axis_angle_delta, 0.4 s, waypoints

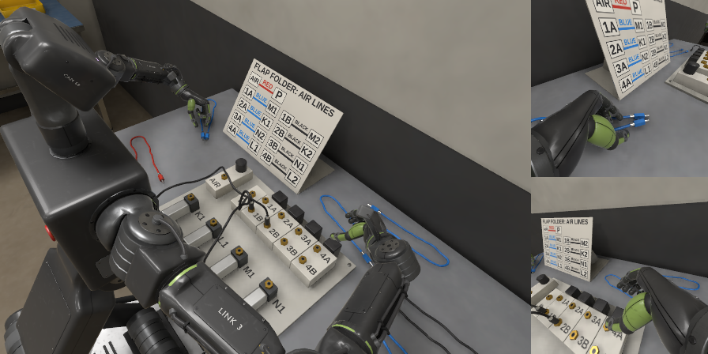R 468 -332 158, -11 67 -73, 99 17 1, 60, tips 15 10 125, 21 84 125, 4 85 125, -12 85 122, -28 87 110. L 506 389 20, -32 -57 -76, -88 48 1, 10, tips 15 -29 125, 15 -64 125, 6 -44 74, -10 -40 66, -22 -39 60. Base. Camera -28 -564 826, 48 51 -71, 76 -64 6

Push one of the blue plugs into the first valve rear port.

right position: 0.0 0.0 0.0; gripper: 6.0; thumb: 0.0 0.0 0.0; index: 0.0 0.0 0.0; middle: 0.0 0.0 0.0; ring: 0.0 0.0 0.0
left position: -0.2 -0.2 -1.4; rotation: -0.06 0.00 1.00 0.5; gripper: 1.0; thumb: 0.0 0.0 -0.1; index: 0.0 0.1 0.0; middle: 0.0 0.0 0.0; ring: 0.0 0.0 0.0; little: 0.0 0.0 0.0
base: 0.0 0.0 0.0
